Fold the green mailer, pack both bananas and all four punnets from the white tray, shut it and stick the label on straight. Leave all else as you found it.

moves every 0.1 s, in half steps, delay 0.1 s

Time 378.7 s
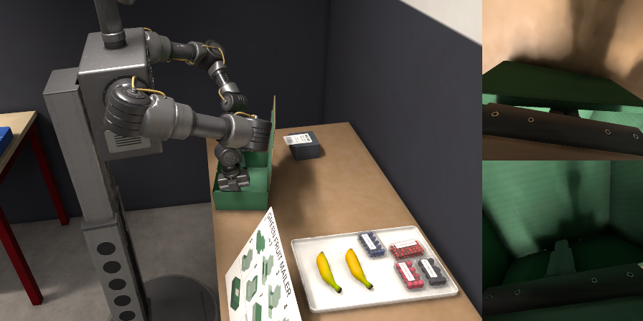C533 R480753568518598496598481496000e494654525 L483753631519598503598481496000e454647677

R568502476497490500500e521478476 L547500500504490501500
R568502476497490500500 L548498499504490501500
R570500477496492499500 L548500499506490499500
R570502477496492499500 L547502500503488500500
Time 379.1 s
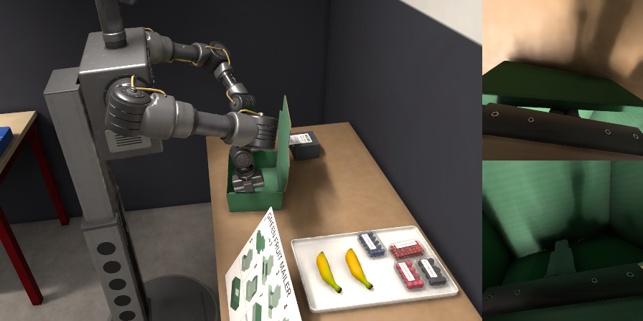C533 R495753566519598497598481503000e499649520 L494753628519598504598481503000e460647670

R570502477498490499500 L547502500503488500500
R570502477498490499500 L546500499504490501500
R570502477497490500500 L546498499504490501500
R570500477496492499500 L546498499504490501500
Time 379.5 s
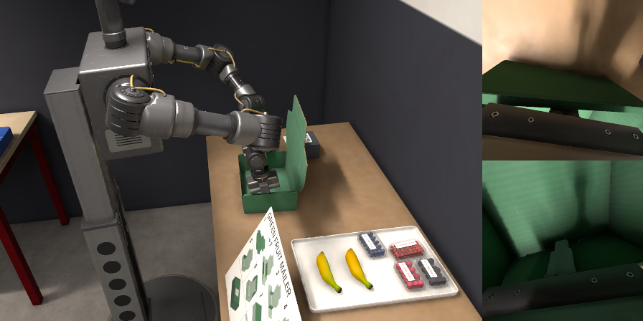C533 R509753563519598498598481510000e501647516 L503753626518598505598481509000e464648664

R571500478496492499500e507486498 L544500501504488501500
R571500478498490499500e508486499 L543500500504488501500
R573498480498490499500 L544500498503490500500
R571498478497492498500 L545498496503490500500
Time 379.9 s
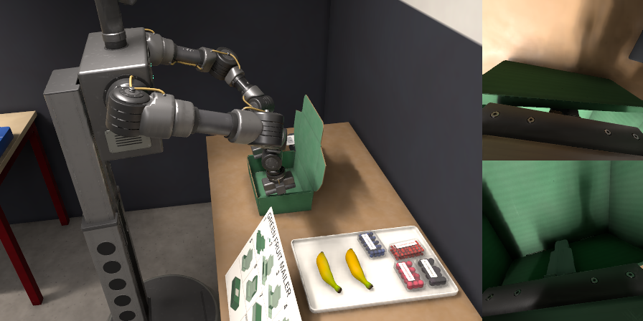C533 R521753562519598499597481516000e502645516 L512753624518598506597481516000e467649658

R571498478497492498500e498510499 L544500498504490501500
R573500480497492500500e493514502 L545500496504490501500
R573500480497492500500 L545500496504488501500
R572498481498490499500 L544498498504488501500
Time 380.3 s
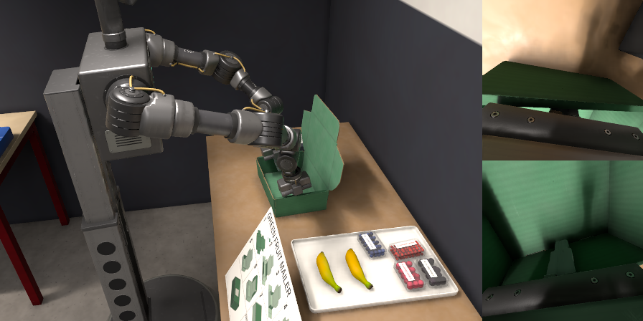C533 R537753559519598501596482522000e501647517 L523753621518598508596481522000e472650646

R569498482497490498500 L541498498503490500500
R546500482 L524498501
R518498489 L508494506503496502500
R496486502498502499500 L496476502503498502500
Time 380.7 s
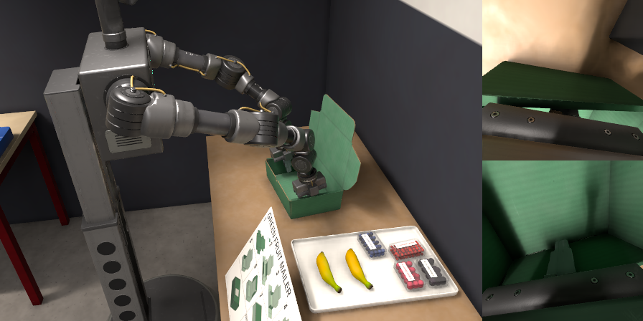C533 R547753558519598501594482528000e499648522 L530753619518598508594481527000e474650640

R484470511500502500500 L492454494500500503500
R483438512502502504500 L493428490495502504500e510448533
R488410506504500505500e538438456 L492410491494502505500
R486398495504502508500 L481404498494502505500
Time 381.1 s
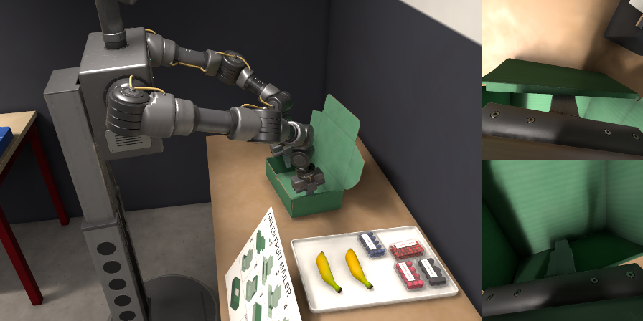C533 R544747560518598501595482526000e502643519 L529745618516598508595483527000e475645643

R479406482506506509500 L465412504495502504500
R463432460504518505500 L439436514496502502500
R446464439500530503500 L416464519497502500500
R434482425500536503500e512490411 L403480522498502499500
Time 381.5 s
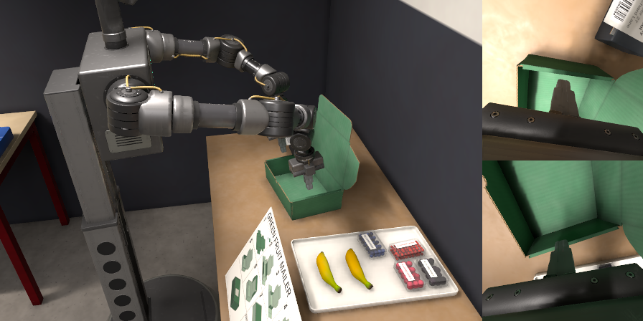C533 R540729556515599503597485520000e509631504 L522728619515599504595485526000e474634656

R432490421502538501500e507490418 L402486521501504498500
R430494417502538501500e502496421 L400486523501504498500
R428494416500538503500e498498423 L401486526
R430494417500538503500 L402488527501502498500e463490550
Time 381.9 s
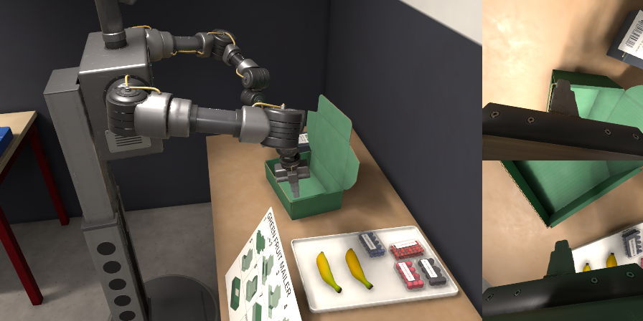C533 R524726537515599499598485491000e510629482 L499723624517598504596482524000e463633674

R430494417499540502500 L402488527501504498500e470472543
R430496420499540502500e493488442 L402486524e470476540
R431496418500538503500e492484444 L401486526500504500500e464486538
R431494418500538503500e489490442 L401488526501504498500e464494538
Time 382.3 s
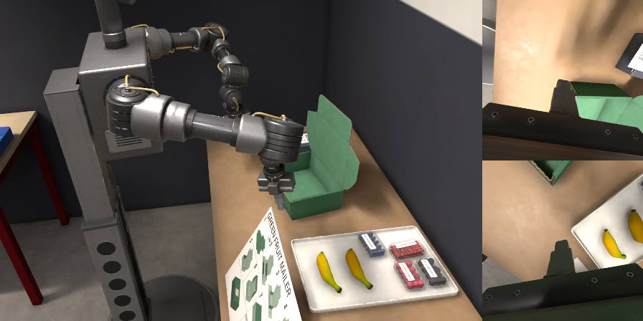C533 R510725520514599495592485464000e509628469 L479721630519598504596481522000e456629683

R435494424499536502500e488490449 L409490524e477484528
R457496450499524502500e494490471 L442494514e491482516
R484500481 L479498504500500500500e498492503
Le501498498
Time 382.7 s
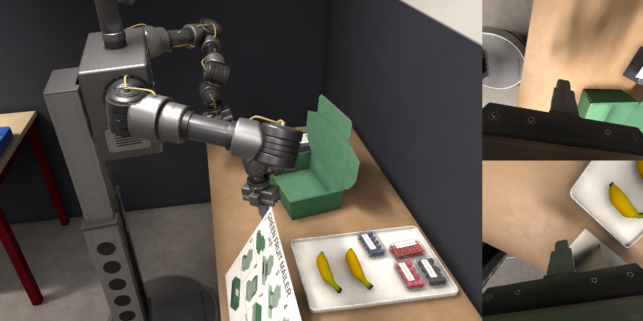C533 R500724508512599493583486446000e507626462 L464719633520598504596479520000e452627687

hold
hold
B503500501
B512500502
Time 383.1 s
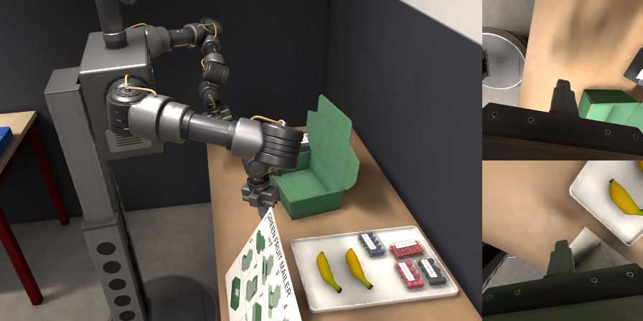C533 R500724508511599492583486446000e508626462 L464719634520598504596480520000e453626687

L502500501 B525500504
B538500507
B549501509
B555501510
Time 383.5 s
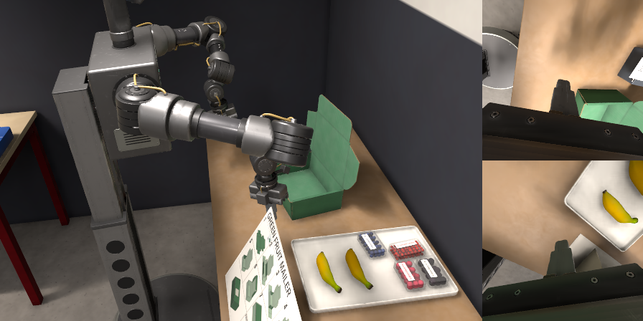C533 R509724510512599493583486446000e518626465 L472718636521598504595479521000e461626689

B559501510
B561501509
B559501509
B554501508
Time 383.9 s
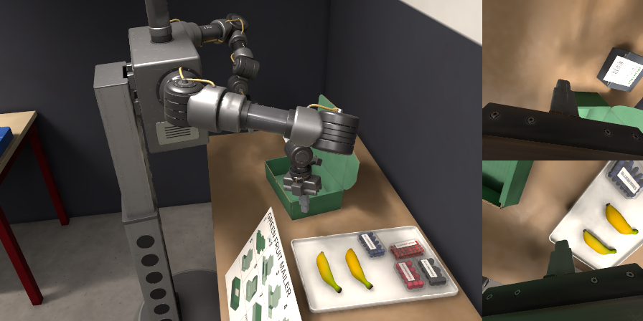C533 R536724520512599493585486449000e545626475 L495719645520598505595480524000e481626697

R500500500 B546500507
B536500504
B524500504
hold
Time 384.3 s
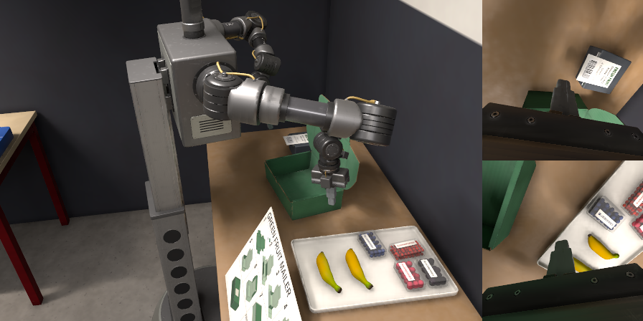C533 R559725529511599493586487451000e569626484 L515719652519598505594480526000e500626705

hold
hold
hold
hold
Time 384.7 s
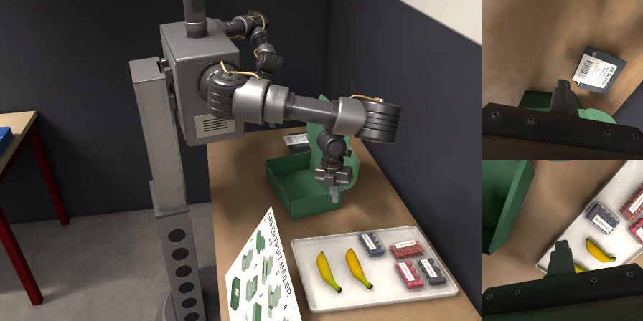C533 R559724529512599493586486451000e570626484 L514719652520598505594479526000e500626705

hold
hold
hold
hold
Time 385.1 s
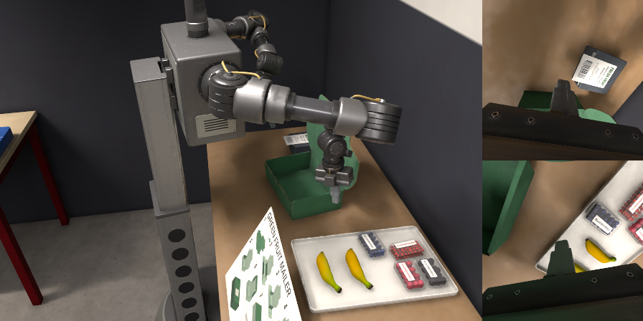C533 R559724529511599493586487451000e570626484 L515719653520598505594480526000e500626705

hold
hold
R530498477506522499540
R560496453510546497540
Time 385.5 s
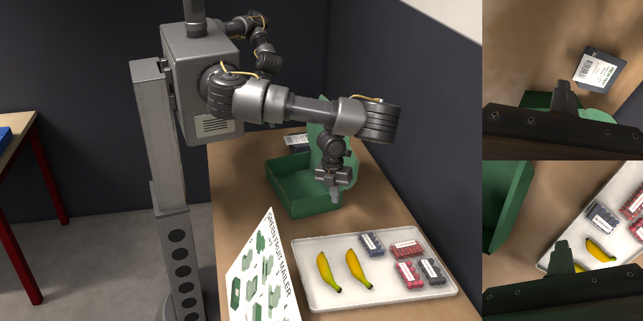C533 R560724529512599493586487450000e569626481 L515719652520598505594480526000e500626705

R587500430512552497540
R600508420512548494540
R605512414511546496540e466492422
R605510416511546496540
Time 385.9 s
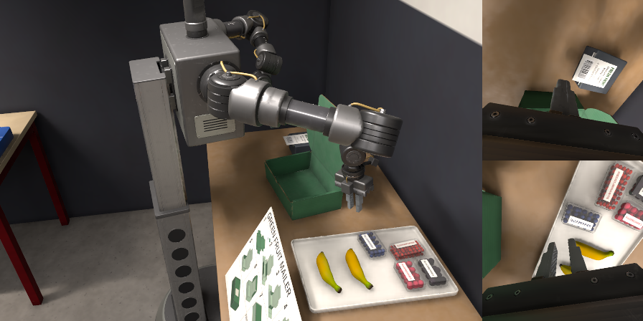C533 R578725514512599497562490422035e562624463 L515719652520598505594479526000e500626705

R608508419511546496540
R607512418511546496540
R607518418511546496539
R606524419509546494500
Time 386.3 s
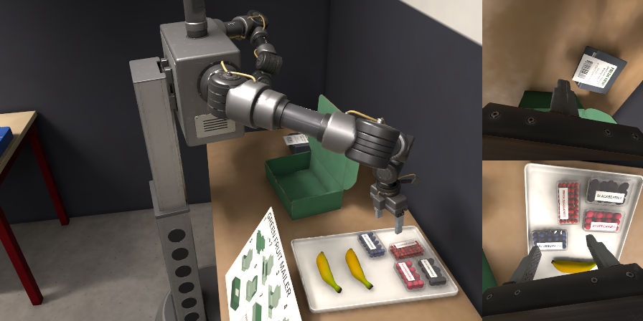C533 R598727499514599500536495407085e559625457 L515719653520598505594480526000e500626705

R593534430508536496500e509526522
R580542440505522496500e515530536
R567550450502510497500
R553550460
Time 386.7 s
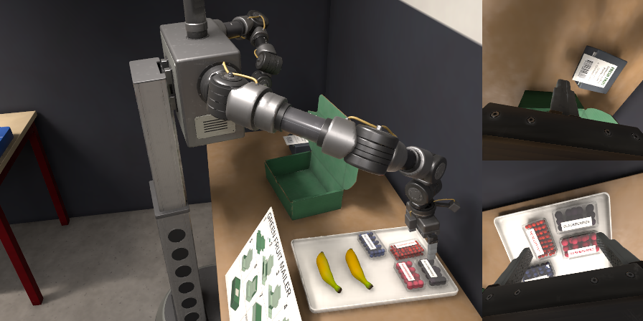C533 R617734484516599502511500401110e560630461 L515719652520598505594480526000e500626705

R530534477
R510514493
hold
hold
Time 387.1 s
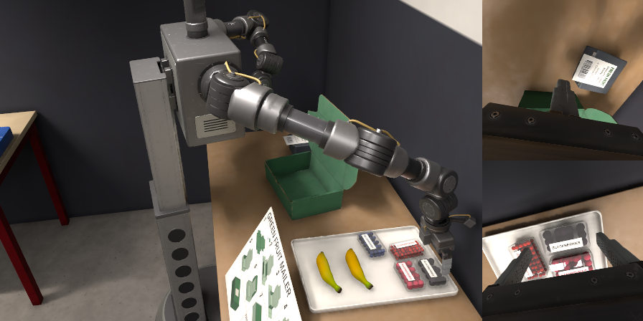C533 R625741478517599502510501400110e562637468 L515719652520598505594480526000e500626705

hold
R502500501
R502504501
R501522498
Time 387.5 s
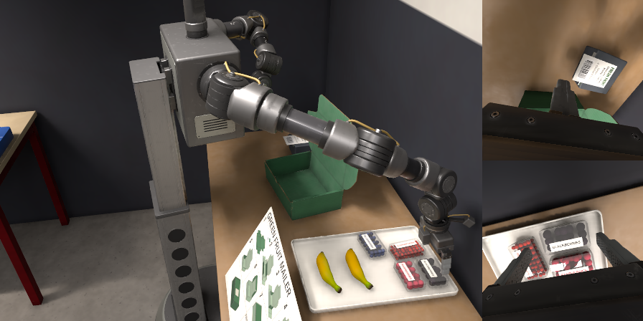C533 R625741478517599502510500400110e562637468 L515719652520598505594480526000e500626705

R502538497498502499500
R502538497
R501528498
hold
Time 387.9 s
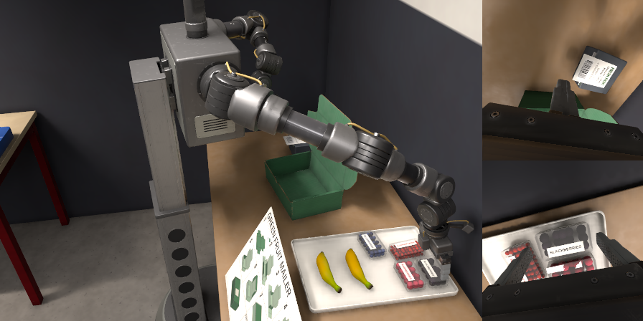C533 R625747478517598501509500400110e562643473 L515719652520598505594480526000e500626705

R500504500
hold
hold
hold
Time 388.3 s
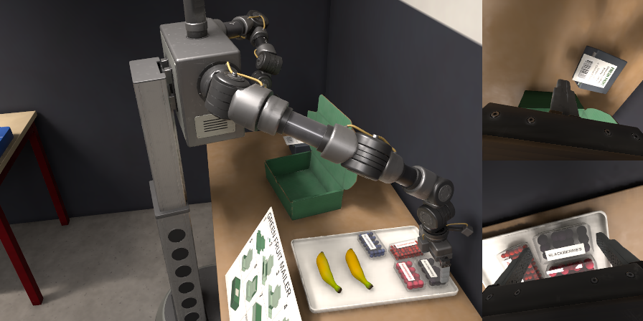C533 R625749477517598501509500400110e562644474 L515719652520598505594480526000e500626705

R500502500
R500506500
R498510499
R498510499
R500510500
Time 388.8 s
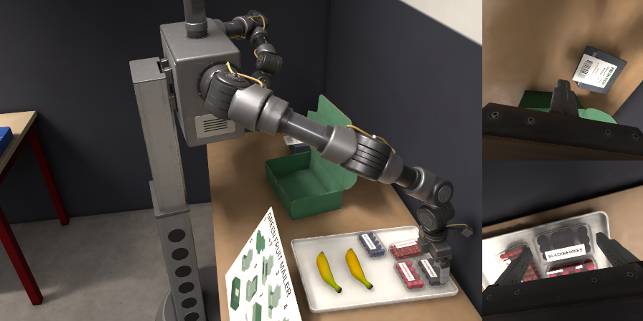C533 R625750477517598501509500400110e562645475 L515719652520598505594480526000e500626705

R500510500
R500510500
R500510500
R499512502
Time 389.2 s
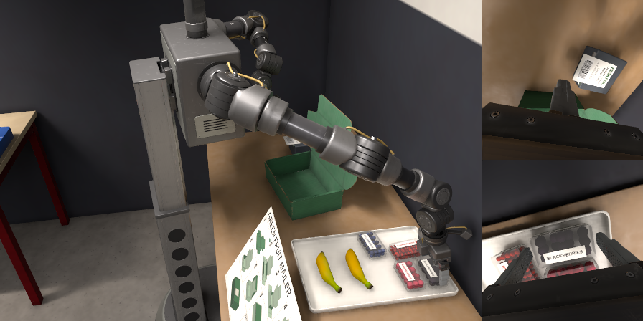C533 R625752477517598501509500400110e562647476 L515719652520598505594480526000e500626705

R498512499
R500510500
R500510500
R500508500
